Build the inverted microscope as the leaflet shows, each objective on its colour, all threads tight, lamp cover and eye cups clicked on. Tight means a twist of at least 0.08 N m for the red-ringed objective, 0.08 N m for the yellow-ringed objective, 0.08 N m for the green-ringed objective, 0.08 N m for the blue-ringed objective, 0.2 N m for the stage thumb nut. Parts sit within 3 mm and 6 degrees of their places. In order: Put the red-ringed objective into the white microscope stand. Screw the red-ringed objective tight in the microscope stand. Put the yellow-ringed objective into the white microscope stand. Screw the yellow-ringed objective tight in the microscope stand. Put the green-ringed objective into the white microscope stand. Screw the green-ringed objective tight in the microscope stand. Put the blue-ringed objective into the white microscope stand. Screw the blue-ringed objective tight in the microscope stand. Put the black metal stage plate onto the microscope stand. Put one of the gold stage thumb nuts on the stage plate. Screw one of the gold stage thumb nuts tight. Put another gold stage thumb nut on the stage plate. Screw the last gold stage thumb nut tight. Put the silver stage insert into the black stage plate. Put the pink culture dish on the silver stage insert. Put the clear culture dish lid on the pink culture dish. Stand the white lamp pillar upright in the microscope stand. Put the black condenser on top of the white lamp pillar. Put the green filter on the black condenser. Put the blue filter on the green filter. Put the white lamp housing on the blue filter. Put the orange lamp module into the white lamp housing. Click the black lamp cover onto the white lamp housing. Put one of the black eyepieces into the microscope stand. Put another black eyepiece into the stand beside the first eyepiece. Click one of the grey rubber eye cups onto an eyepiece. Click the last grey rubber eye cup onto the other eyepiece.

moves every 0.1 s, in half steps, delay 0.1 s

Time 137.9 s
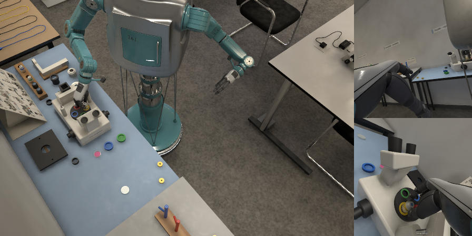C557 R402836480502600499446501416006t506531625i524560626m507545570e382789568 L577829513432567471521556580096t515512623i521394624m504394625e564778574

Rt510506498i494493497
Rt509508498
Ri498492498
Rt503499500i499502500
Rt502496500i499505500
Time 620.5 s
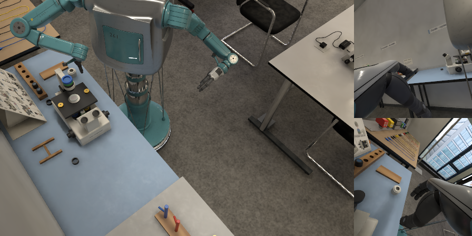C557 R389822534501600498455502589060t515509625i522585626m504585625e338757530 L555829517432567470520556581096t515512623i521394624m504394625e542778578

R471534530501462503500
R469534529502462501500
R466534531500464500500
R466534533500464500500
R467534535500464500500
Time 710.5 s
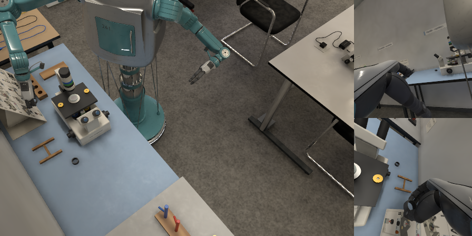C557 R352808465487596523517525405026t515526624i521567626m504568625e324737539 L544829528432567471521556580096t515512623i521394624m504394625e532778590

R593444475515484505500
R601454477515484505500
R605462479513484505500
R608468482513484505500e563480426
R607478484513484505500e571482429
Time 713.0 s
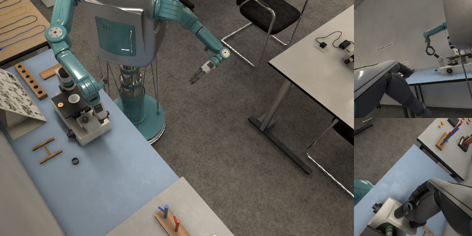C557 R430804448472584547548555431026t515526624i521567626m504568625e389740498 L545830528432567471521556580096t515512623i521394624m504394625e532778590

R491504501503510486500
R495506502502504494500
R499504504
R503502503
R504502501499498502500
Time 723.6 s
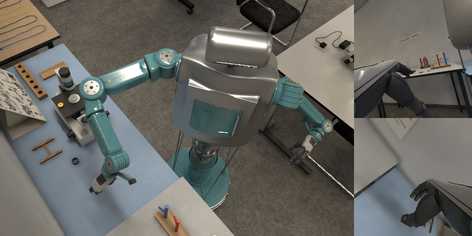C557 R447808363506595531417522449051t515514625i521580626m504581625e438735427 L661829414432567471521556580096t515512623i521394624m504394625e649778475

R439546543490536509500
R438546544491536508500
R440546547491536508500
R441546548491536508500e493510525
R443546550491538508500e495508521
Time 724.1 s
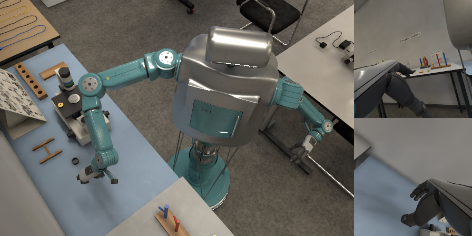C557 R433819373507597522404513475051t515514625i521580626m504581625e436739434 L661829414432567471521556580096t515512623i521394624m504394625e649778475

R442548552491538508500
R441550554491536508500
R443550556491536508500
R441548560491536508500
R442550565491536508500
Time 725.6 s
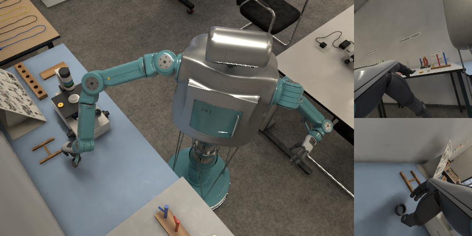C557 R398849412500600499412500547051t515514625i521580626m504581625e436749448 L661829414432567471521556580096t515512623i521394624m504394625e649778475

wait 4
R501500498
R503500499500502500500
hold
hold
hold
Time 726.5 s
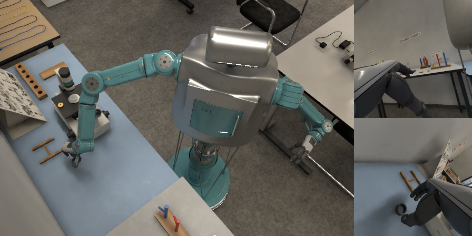C557 R398849411500600499412500548051t515514625i521580626m504581625e436749448 L661829414432567471521556580096t515512623i521394624m504394625e649778475

R496520501e506508483
R493538502
R493542502
R495538502502500501500
R497532501
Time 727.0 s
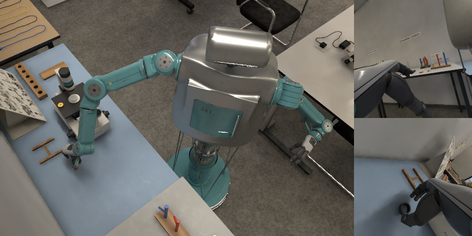C557 R396858412500600500412500548051t515514625i521580626m504581625e438754443 L661829414432567471521556580096t515512623i521394624m504394625e649778475

R500526500
R500520500
R500516500
hold
hold
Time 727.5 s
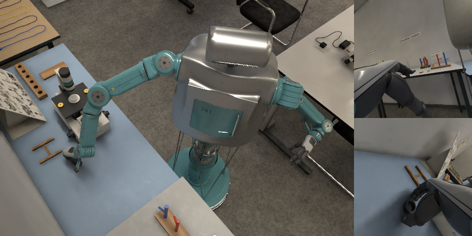C557 R396862412500600500412500548051t515514625i521580626m504581625e441758441 L661829414432567471521556580096t515512623i521394624m504394625e649778475

hold
Rt500506500i500495500m500495500
hold
Ri500494500m500495500
Rt500505500i500494500m500495500
Rt500504500i500493500m500495500
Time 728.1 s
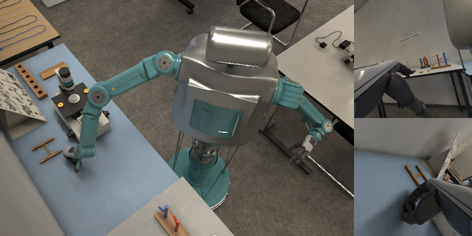C557 R396862412500600500412500548039t515520625i521573626m504575625e441759441 L661829414432567471521556580096t515512623i521394624m504394625e649778475

Rt500504500i500493500m500495500
Rt500505500i500493500m500495500
Rt500505500i500493500m500495500
Rt500500499i500498499m500495500
Ri500499499m500495500
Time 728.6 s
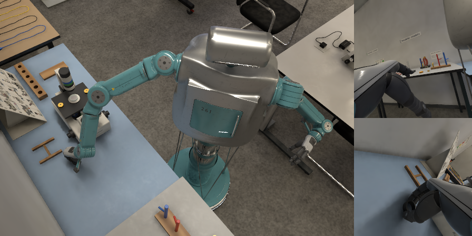C557 R396862412500600500412500548030t515522625i521567626m504568626e441758441 L661829414432567471521556580096t515512623i521394624m504394625e649778475

Rt501508498i500493498m500499499
Rt502518497i499488498m500498499
Rt502520496i499487497m500498498
R500498500m500496499
R500484500
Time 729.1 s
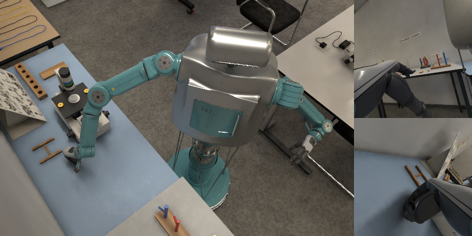C557 R396862412500600500412500548027t515524624i521565626m504567625e441758441 L661829414432567471521556580096t515512623i521394624m504394625e649778475

R501468498500498500500m501495498
R511454491504494501500
R524446481509490503500
R536436462515484505500i499487496
R543426447520480509500t502520495i499486495m500494498
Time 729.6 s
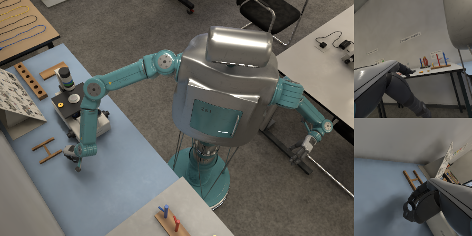C557 R401850408497600506409495541027t515524624i521565626m504567625e437751443 L661829414432567471521556580096t515512623i521394624m504394625e649778475

R547418449522478510500t502522494i499484495e495468477
R545412462524478510500t502523494
R539408490524476510500m500494498
R535408521526474509500
R530414548526476509500
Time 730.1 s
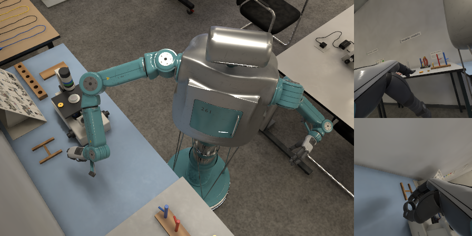C557 R411826403484596525404480518026t515525625i521565626m504567625e434741444 L661829414432567471521556580096t515512623i521394624m504394625e649778475

R526424566526476511500
R522436579524476510500
R517444586524476510500
R514450589525480508500
R510456588521482507500
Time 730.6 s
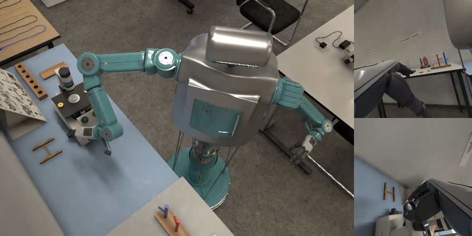C557 R416809421470588537405470494026t515525625i521565626m504567625e432735459 L661829414432567471521556580096t515512623i521394624m504394625e649778475

R505470578515486505500
R503484560511492504500
R501494534506496502500
hold
hold
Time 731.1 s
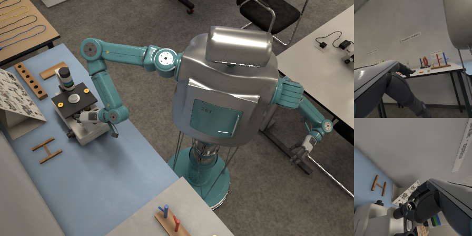C557 R417803436463582543407468482026t515525625i521565626m503567625e434730474 L661829414432567471521556580096t515512623i521394624m504394625e649778475

hold
hold
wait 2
R498502499502504494500
R493502496503512480500
R493504496501514477500
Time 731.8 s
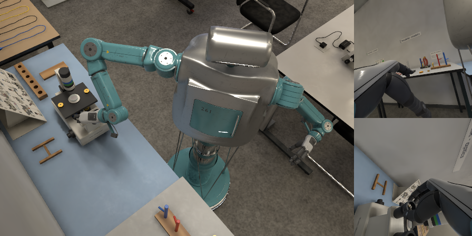C557 R417804436470584545405474485026t515525625i521565626m503567625e434730475 L661829414432567471521556580096t515512623i521394624m504394625e649778475

R496504501500508487500
R497504503501502496500
R499504502
R504504501
R506502502499498504500
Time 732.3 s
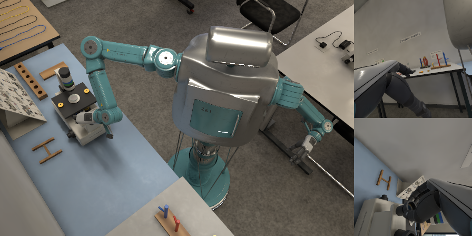C557 R416805436477585547403480489026t515525625i521565626m503567625e434730475 L661829414432567471521556580096t515512623i521394624m504394625e649778475

R505502504497494509500
R506506506496488518500
R506508506495488520500
R502506505495492513500
R501506504498496506500
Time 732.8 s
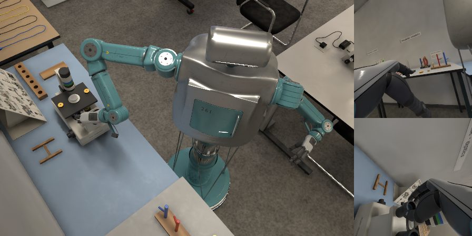C557 R417806437462583541407467482026t514525625i521565626m503567625e434731474 L661830414432567471521556580096t515512623i521394624m504394625e649778475

R498506506499498502500
R498508506
R497508508
R497510508
hold
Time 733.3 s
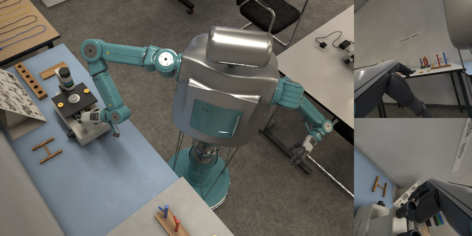C557 R417806437460583540408465481025t514525625i521565626m503567624e434731474 L661830414432567471521556580096t515512623i521394624m504394625e649778475

R497500501500500500500
hold
hold
hold
hold
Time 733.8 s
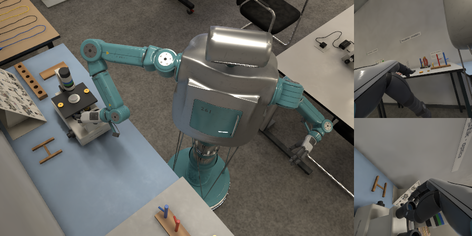C557 R417806437460583540408465481026t514525625i521564626m503567625e434731475 L661829414432567471521556580096t515512623i521394624m504394625e649778475

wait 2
R500502500t502517495i499488496m501494498
R499504502t502516496
R499506504
R499506504i499489497
R497506503t502517496i499488497
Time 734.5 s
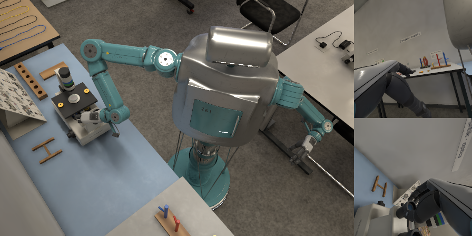C557 R416807437460583540408465481026t514525624i522564626m504567625e434731474 L661829414432567471521556580096t515512623i521394624m504394625e649778475

R497506503t503519495i499487496
Rt503521494i499485495m501493498
Rt503522494
hold
hold
R498500499
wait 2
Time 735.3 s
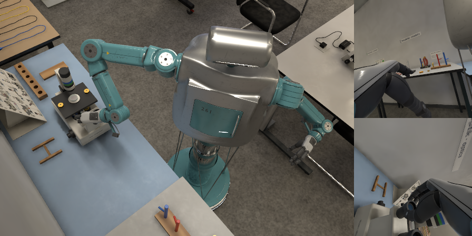C557 R416807438460583540408465481026t514525624i522564626m504567625e434731475 L661830414432567471521556580096t515512623i521394624m504394625e649778475

R499502502
R500500500
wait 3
Rt503518495i499488496m500494498
Rt501507499i499495499m500498500
Rt500499500i500501500m500501500
Rt500499500i500501500
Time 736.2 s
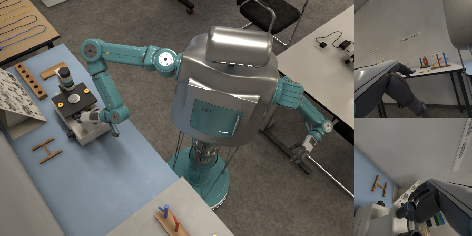C557 R416807437460583540408465481029t514523625i522566626m504569625e434731475 L661829414432567471521556580096t515512623i521394624m504394625e649778475

Rt500499500i500502500m500502500
Rt500498500i500502500m500502500
Rt500495500i500506500m500505500
Rt501490499i500513499m500510500
Rt501493500i499511499m500508500
Rt501496500i499507499m500504500
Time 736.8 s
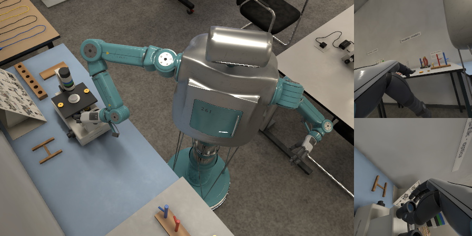C557 R416807438460583540408465481047t515515624i522577625m504578625e434731475 L661829414432567471521556580096t515512623i521394624m504394625e649778475

hold
Rt500501500
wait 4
R499500502i500499500
hold
hold
hold
R504492495
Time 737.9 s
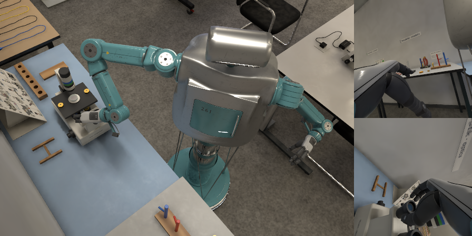C557 R416807438460583540408465481048t515515624i521578625m504578625e434731475 L661829414432567471521556580096t515512623i521394624m504394625e649778475

R508482488
R509472480
R504462470
R491452457
R477444456
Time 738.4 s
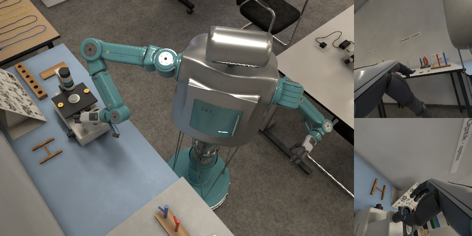C557 R417798431460583540408465481048t515515624i521578625m504578625e433730474 L661829414432567471521556580096t515512623i521394624m504394625e649778475

R469436481
R473436512
R505468527
R539506528
R544524515
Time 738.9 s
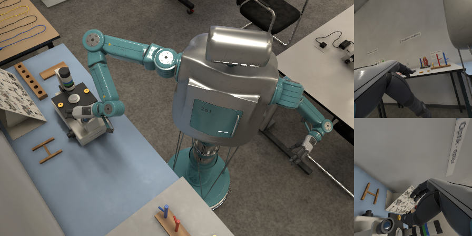C557 R416788433460583540408465481048t515515624i521578625m504578625e435727480 L661829414432567471521556580096t515512623i521394624m504394625e649778475

R531522502
R522518499
R513510498
hold
hold
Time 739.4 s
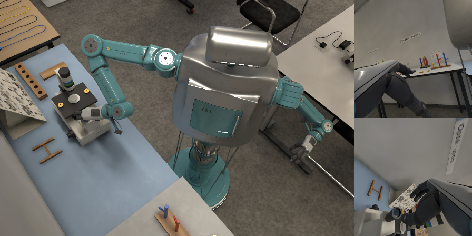C557 R421792433460583540408465481048t515515624i521578625m504578625e434729476 L661829414432567471521556580096t515512623i521394624m504394625e649778475

hold
hold
hold
hold
hold
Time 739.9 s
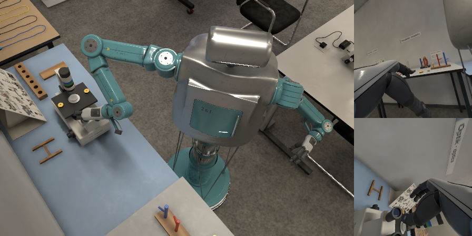C557 R421792433460583540408465481048t515515624i521578625m504578625e434729476 L661829414432567471521556580096t515512623i521394624m504394625e649778475

hold
hold
hold
hold
hold
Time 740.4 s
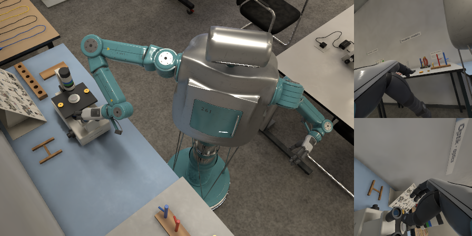C557 R421792433460583540408465481048t515515624i521578625m504578625e434729476 L661829414432567471521556580096t515512623i521394624m504394625e649778475

done
